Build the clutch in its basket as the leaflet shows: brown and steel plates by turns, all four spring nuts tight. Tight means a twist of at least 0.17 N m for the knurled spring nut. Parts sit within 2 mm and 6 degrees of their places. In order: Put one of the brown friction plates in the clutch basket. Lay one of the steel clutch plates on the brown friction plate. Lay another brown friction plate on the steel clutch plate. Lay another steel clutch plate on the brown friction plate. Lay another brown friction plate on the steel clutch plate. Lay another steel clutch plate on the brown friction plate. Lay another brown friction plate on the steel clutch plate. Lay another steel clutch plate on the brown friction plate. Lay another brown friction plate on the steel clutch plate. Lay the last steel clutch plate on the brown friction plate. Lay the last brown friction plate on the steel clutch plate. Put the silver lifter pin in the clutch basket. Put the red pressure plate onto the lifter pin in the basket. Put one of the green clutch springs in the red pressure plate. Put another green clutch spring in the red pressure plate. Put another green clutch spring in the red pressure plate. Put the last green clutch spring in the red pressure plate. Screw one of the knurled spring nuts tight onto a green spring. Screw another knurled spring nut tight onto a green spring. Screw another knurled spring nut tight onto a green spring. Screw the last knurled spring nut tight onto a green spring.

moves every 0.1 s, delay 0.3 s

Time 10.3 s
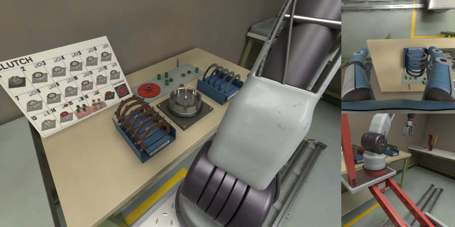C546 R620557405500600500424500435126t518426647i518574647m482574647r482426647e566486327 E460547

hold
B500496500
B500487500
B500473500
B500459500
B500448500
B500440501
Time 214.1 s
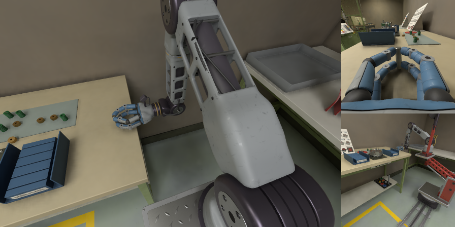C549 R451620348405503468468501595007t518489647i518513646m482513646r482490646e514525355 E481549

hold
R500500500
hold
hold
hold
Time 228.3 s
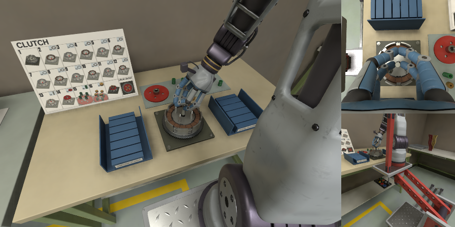C549 R515595346449584482468500595000t518496646i518506646m482511646r482487646e546470296 E481549

R500501500
R500502500
R500505499
R500507499
R500508499
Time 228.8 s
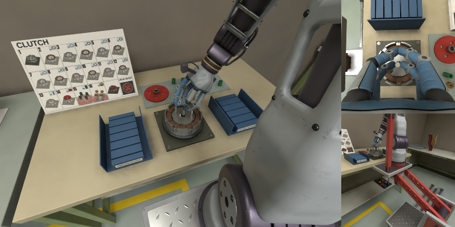C549 R515595346449584482468500595000t518496646i518506646m482511646r482487646e546470296 E481549

R500508500
R500507500
R500505501
hold
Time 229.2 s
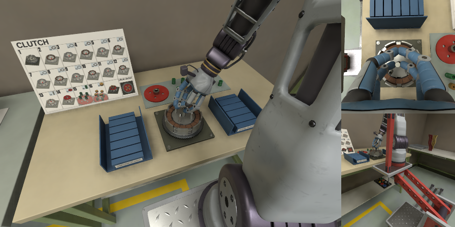C549 R515598346449584483468500595000t518496646i518506646m482511646r482487646e546471299 E481549

R500501500
hold
hold
hold
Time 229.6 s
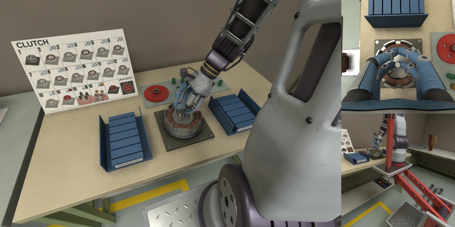C549 R515600346449584482468500595000t518496646i518506646m482511646r482487646e546472300 E481549

Rt500508496i500488494m500485494r500515494
R500500501t500499498i500497497m500494497r500507497
Rt500489500i500508499m500504499r500498499
Rt500487501i500512501m500507500r500495500
R500499500m500507500r500495500
hold
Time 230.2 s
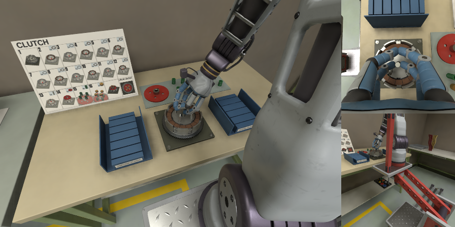C549 R515600346449584483468500595000t518494645i518507646m482512646r482486646e546472300 E481549

Rt500498500m500502500
Ri500501500
hold
hold
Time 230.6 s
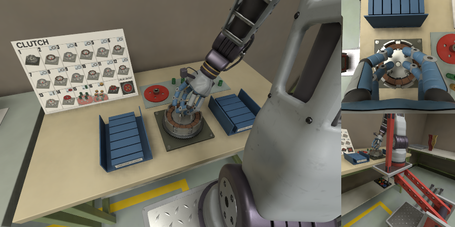C549 R515600346449584483468500595019t518483647i518517647m482518646r482482646e546472300 E481549

R500494500
R499487502500501500500t500498500i500502500m500502500r500498500
R494482508501503497500t500494500i500506500m500505500r500495500
R489482518502505494500
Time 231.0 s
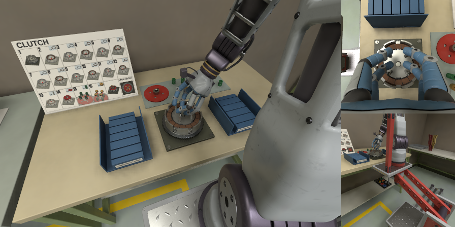C549 R515599346449584482468500595021t518482647i518518647m482519646r482481646e546471299 E481549

R482487530503508489500
R477493540503511485500t500499500
R472498547503513483500
R472501549503514483500
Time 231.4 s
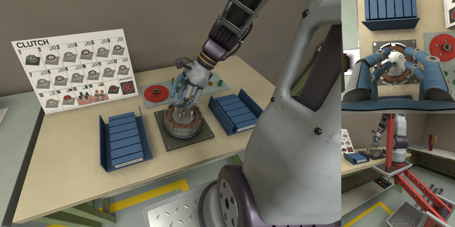C549 R511593353455588488474500597032t518476647i518524647m482523646r482477646e543470295 E481549

R474509547503513484500
R477516543502512486500
R478524539501510488500
R479529537500509489500
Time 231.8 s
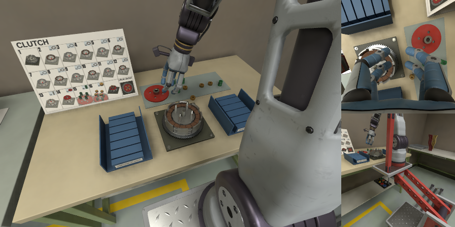C549 R501593372475597497492501600032t518476647i518524647m482524646r482476646e535473303 E481549

R479532535500508490500
R479531533500507491500
R483525527501505492500
R488519520501504494500
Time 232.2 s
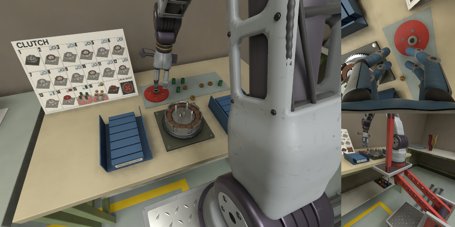C549 R492604387491600499505501600032t518476647i518524647m482524646r482476646e524483319 E481549

R494510511
R498505505500501499500
R500501500
R499501500
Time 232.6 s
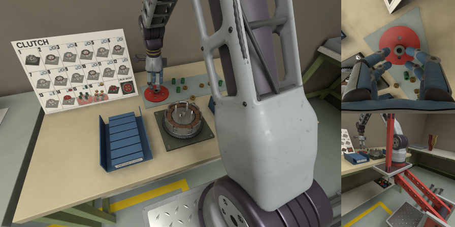C549 R487612396500600500511500599032t518476647i518524647m482524646r482476646e517491328 E481549

hold
hold
hold
R500504499500501500500
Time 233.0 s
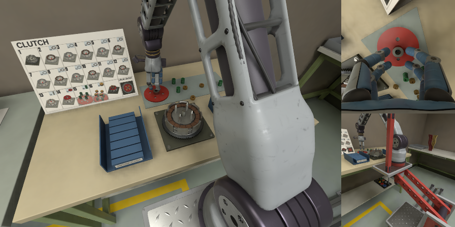C549 R487613396500600500511500599032t518476647i518524647m482524646r482476646e517492328 E481549

R500510499
R500516499500501500500
R500519500
R499518500
R499514501
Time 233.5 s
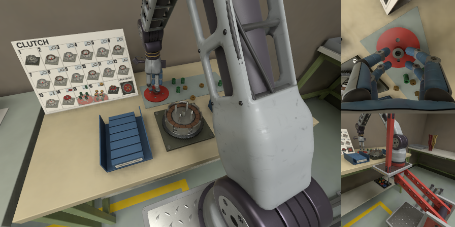C549 R487616396500600500512500599032t518476647i518524647m482524646r482476646e516493330 E481549

R500507501
hold
hold
Rt500502500i500498500m500499500r500501500
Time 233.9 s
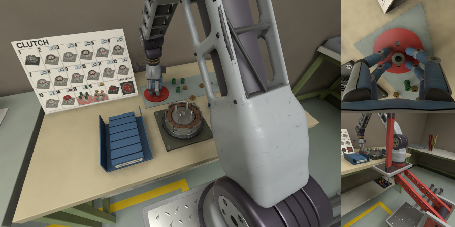C549 R486622396500600500512500599032t518476647i518524647m482524646r482476646e515496332 E481549

Rt500505500i500494500m500496500r500505500
hold
Rt500505500i500494500m500496500r500505500
Rt500505500i500494500m500496500r500505500
Rt500505500i500494500m500496500r500505500
Rt500505500i500494500m500496500r500505500
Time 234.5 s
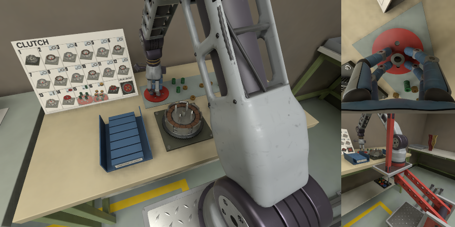C549 R487622396500600500512500599024t518480647i518520647m482521646r482479646e515496332 E481549

Rt500505500i500494499m500496500r500505500
Rt500505500i500494500m500496500r500499500
Rt500505500i500494500m500496500
Rt500505500m500501500
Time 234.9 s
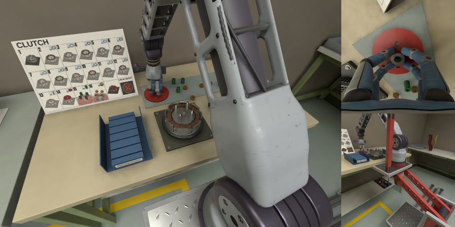C549 R487622396500600500512500599011t518486647i518513647m482516646r482484647e515496332 E481549

Rt500506500i500494499m500501500
Rt500503499i500497498m500499499r500502499
Rt500505497i500492496m500492497r500508497
Rt500507495i500488494m500487495r500513495
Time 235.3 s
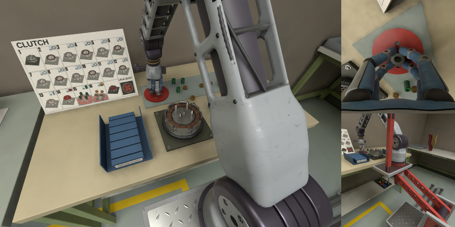C549 R487622396500600500512500599003t519490647i518509648m482515647r482483647e515496332 E481549

Rt500508496i500487494m500486495r500513495
Rt499505498i500490496m500490497r500510497
Rt499505498
R500496499
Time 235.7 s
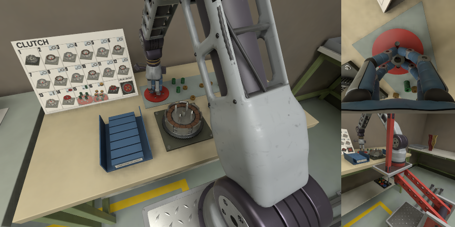C549 R487622396500600500512500599000t519493646i518505646m482512645r482486646e515496333 E481549

R500491499
R501483497500501500500
R503475493500502500500
R508466484500503500500t499506498i500490496m500491497r500510497
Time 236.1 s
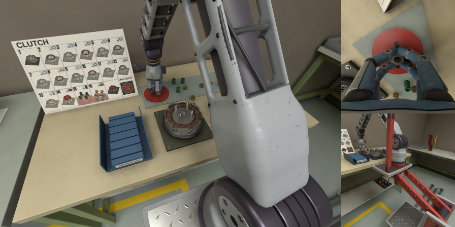C549 R487621396500600500512500599000t519493646i518505646m482511646r482486646e515495332 E481549

R514462475500505500500t499507497i500489495m500490496r500511496
R520460468500506500500t499508496i500487494m500488495r500513495
R522460465500507500500t499509496i500486493m500487494r500514494
R524465463500508500500
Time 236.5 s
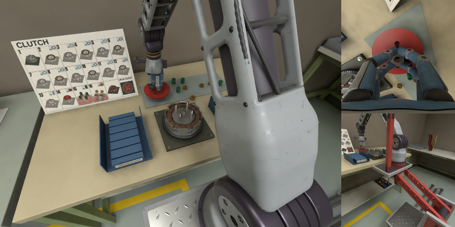C549 R490609390500600500517500599000t519494646i518505646m482511646r482486646e520487323 E481549

R525474459499509500500m500487495
R527484456499509500500
R529491453499510500500
R530496453500510499500
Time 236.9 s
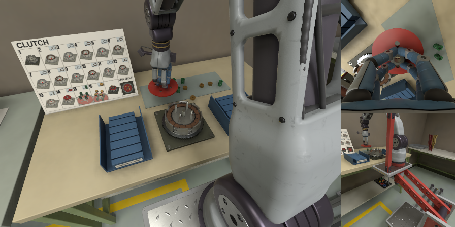C549 R499595375499600501527499596000t520495646i518505646m482511645r482486646e528475305 E481549

R530499453499510499500
R525500459499508500500
R519501468499506500500
R512501480500504500500
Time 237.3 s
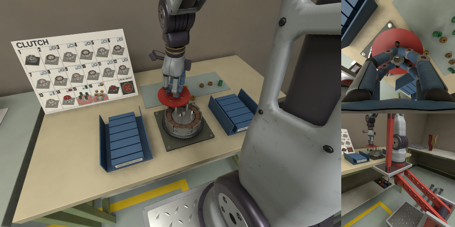C549 R511593357500600501540499592000t520495646i518505646m482510646r482486646e536469289 E481549

hold
hold
R500500501
hold
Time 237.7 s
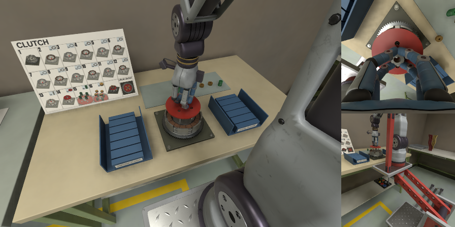C549 R517593347499600501546500589000t520495646i518505646m482510646r482486646e540467281 E481549

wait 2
R501501500500500499500
R501503500500499499500
R501506500
R501508500499499500500
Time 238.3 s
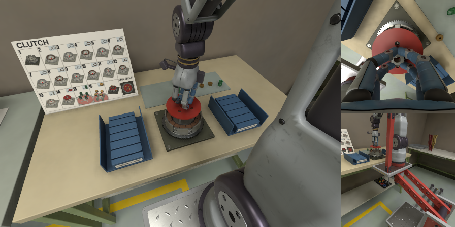C549 R517594347500600500546500589000t520495646i518505646m482510646r482486646e540467281 E481549

R501510500
R500511501500499500500
R500511500
R500511500
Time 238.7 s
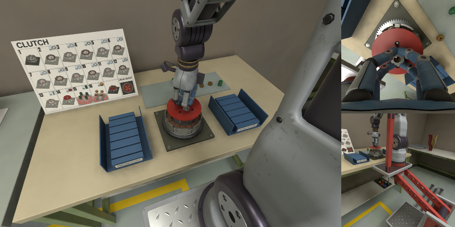C549 R518596347500600500545500589000t520495646i518505646m482510646r482486646e539468284 E481549

R500511500
R500511501
R500511500
R500511500
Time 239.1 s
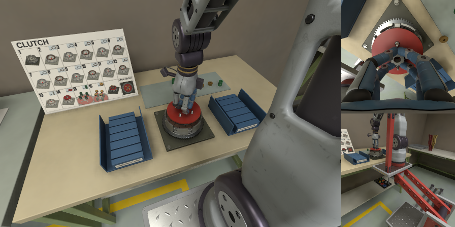C549 R518601348500600500544500590000t520495646i518505646m482510646r482486646e538468287 E481549

R500509500
R500506500
hold
hold
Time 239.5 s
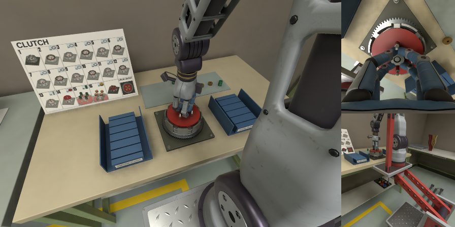C549 R518605348500600500544500590000t520495646i518505646m482510646r482486646e536469291 E481549

hold
R500500500t499506497i500489495m500490496r500512496
Rt499498499i500500498m500498498r500505498
Rt499489500i500511500m500506500r500497500
Rt499484502i500516501m500511502r500492501
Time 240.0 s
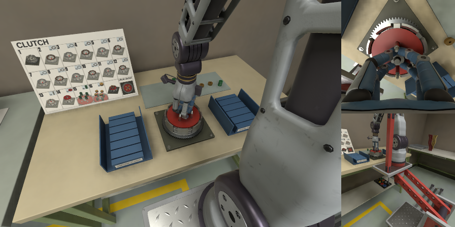C549 R518607348500600500544500590000t520495646i518505646m482510646r482486646e536470293 E481549

Rt499485502i500517502m500512502r500491502
Rt500493501i500509501m500507501r500494501
Rt500498500m500503500r500498500
Rt500501500
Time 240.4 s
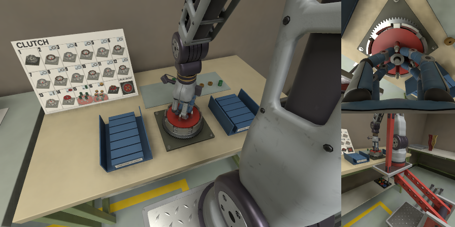C549 R518607348500600500544500590020t518481646i518517646m482518646r482482646e536470293 E481549

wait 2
R500493500
R500486500
R500477503500502500500
R500475510501505501500t500498500i500502500m500502500r500498500
R500477524502512502500t500495500i500505500m500505500r500495500
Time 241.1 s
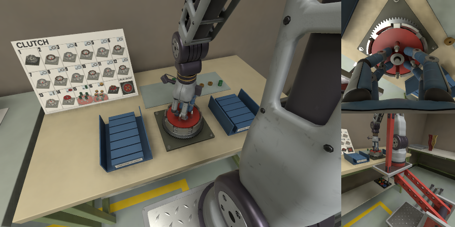C549 R518605348500600500544500590025t518480647i518520647m482520646r482480646e537469290 E481549

R499484537503520504500
R497492549504526506500i500503500m500503500
R497496554505529506500
R496504556506529505500
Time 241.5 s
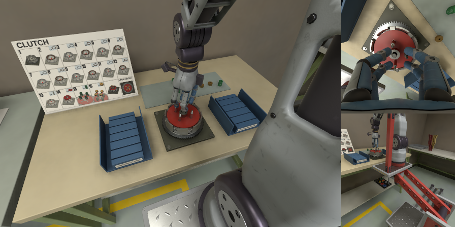C549 R517596354499600502554499584030t518477647i518523647m482523647r482478646e538469288 E481549

R496509553507527504500
R497518548507523503500
R498524545506520503500
R497529544505519502500
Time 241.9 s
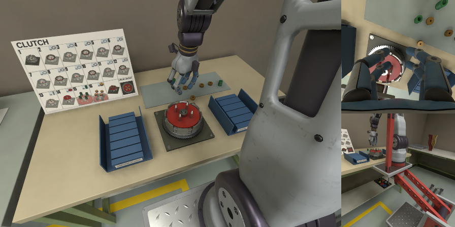C549 R516595373493599509579500561034t518475647i518525647m482525647r482475646e537471298 E481549

R497529543505517502500
R497524535505514501500
R498518526504510501500
R498510514
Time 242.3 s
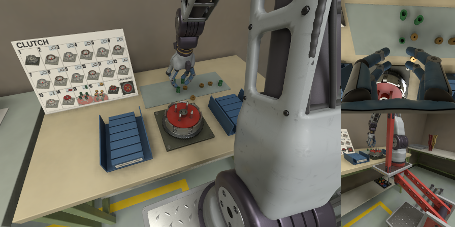C549 R514605394494598519595500531034t518475647i518525647m482525647r482475646e533480317 E481549

R500504506501502500500
hold
R500500500
hold
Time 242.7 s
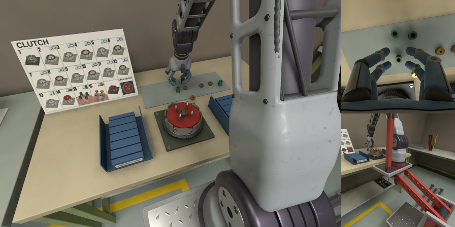C549 R514611404495597523598500520034t518475647i518525647m482525647r482475646e532484323 E481549

hold
R500505500
R500510500
R500516500
R500519500
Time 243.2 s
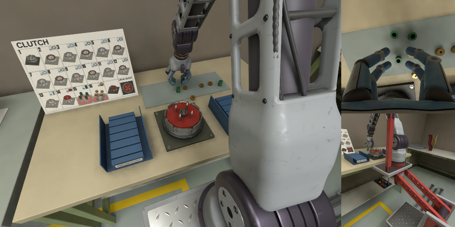C549 R514612404495597524598500519034t518475647i518525647m482525647r482475646e532484324 E481549

R500518501
R500513500
hold
R500502500
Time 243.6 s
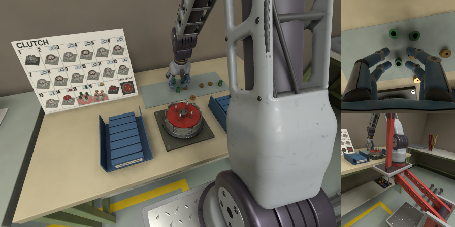C549 R514618404496597524598500519034t518475647i518525647m482525647r482475646e531487327 E481549

hold
Rt500504500i500496500m500497500r500503500
Rt500505500i500495500m500495500r500505500
Rt500505500i500495500
Rt500505500i500495500m500495500r500505500
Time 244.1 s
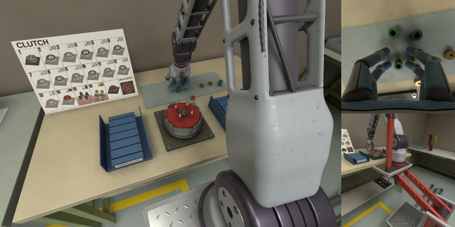C549 R514620404496597524598500519034t518475647i518525647m482525647r482475646e530488329 E481549

Rt500505500i500495500m500495500r500505500
Rt500505500i500495500m500495500r500505500
Rt500505500i500495500m500495500r500505500
Rt500505500i500495500m500499500r500499500
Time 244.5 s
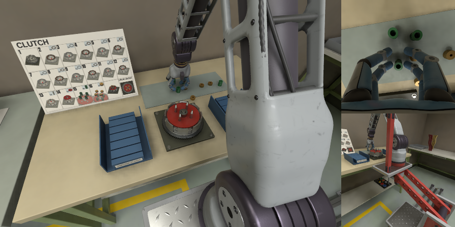C549 R514620404496597524598500519022t518482647i518519647m482519647r482481646e530488329 E481549

Rt500505500i500495500m500500499r500499500
Rt500505500i500495500
Rt500505500i500495500
Rt500505500i500495500r500501500
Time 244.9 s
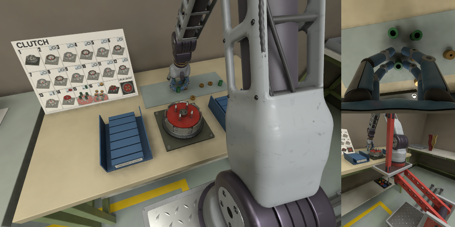C549 R514620404496597524598500519010t518488647i518513647m482517647r482482647e530488329 E481549

Rt500504500i500495500m500501501
Rt500502499i500497499m500497500r500505499
Rt500504497i500492496m500492498r500509497
Rt500509495i500486493m500485495r500516494
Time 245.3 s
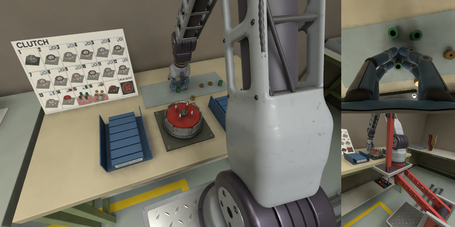C549 R514620404496597524598500519000t518493647i518509647m482517646r482482647e530488329 E481549

Rt500510496
Ri500487494m500486495
hold
hold
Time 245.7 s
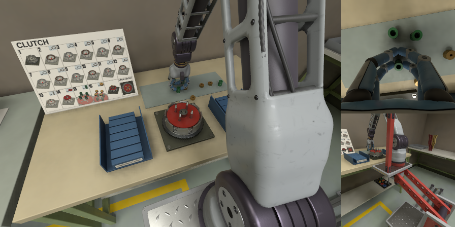C549 R514620404496597524598500519000t518495646i518506646m482516646r482485646e530488329 E481549

R501494499
R501486497500501500500
R502475491500504500500
R502467484500507500500
R504459475500510500500
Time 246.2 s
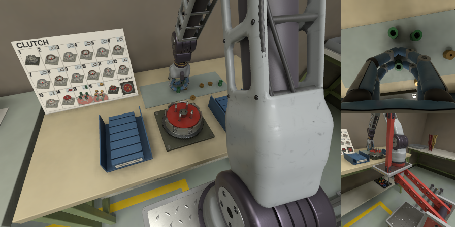C549 R514620404496597524598500519000t518495646i518506646m482516646r482485646e531488328 E481549

R505457468500512500500
R507459463500515500500
R508464461500516500500
R509474457499519500500
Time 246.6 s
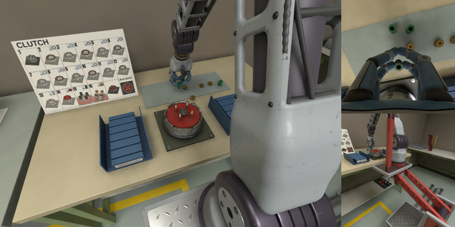C549 R515605396498597524600500508000t518495646i518506646m482516646r482485646e533477312 E481549

R510485452499520500500
R510495449499521500500
R509499449500521500500
R507501458499518500500
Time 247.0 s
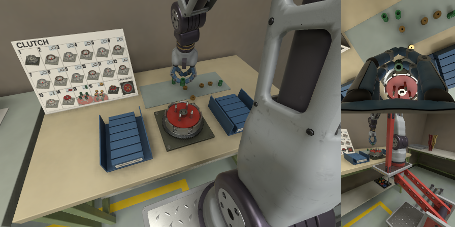C549 R519592380504597524599500484000t518495646i518506646m482516646r482485646e537470293 E481549

R506501470499513500500
R504502485499507500500
hold
hold
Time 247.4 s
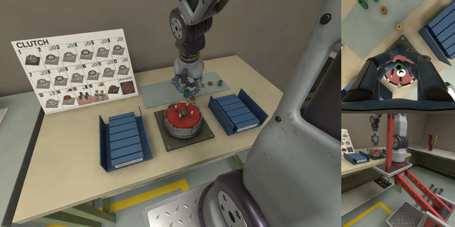C549 R522591363509597523592501461000t518495646i518506646m482516646r482485646e539467282 E481549

R499500500
hold
hold
hold
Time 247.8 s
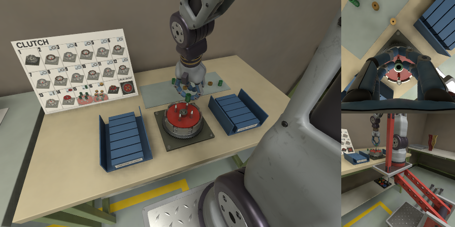C549 R523592359510597522590500456000t518495646i518506646m482516646r482485646e540467280 E481549

R500502501
R499505500
R499509500
R500511499500500499500
R500514500
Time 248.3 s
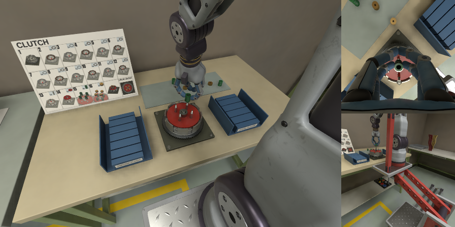C549 R523592359510597522590500456000t518495646i518506646m482516646r482485646e540467280 E481549

R500516499
R500517500
R500516499
R500513500
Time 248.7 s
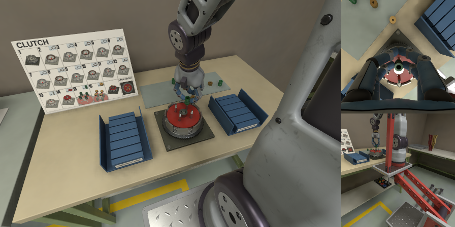C549 R523597359511597522590500456000t518495646i518506646m482516646r482485646e538468285 E481549

R500510500t500508496
Rt500502498i500494497m500491497r500509497
Rt500491500i500506499m500499499r500500499
Rt500484500i500515500m500505500r500494500
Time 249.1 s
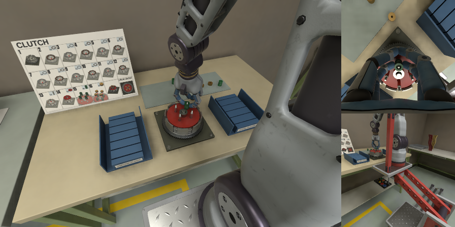C549 R523603359511597522590500456000t518495646i518506646m482516646r482485646e536469290 E481549

Rt500485501i500515501m500506500r500493500
Rm500506500r500493500
Rm500503500r500497500
Rt500499500
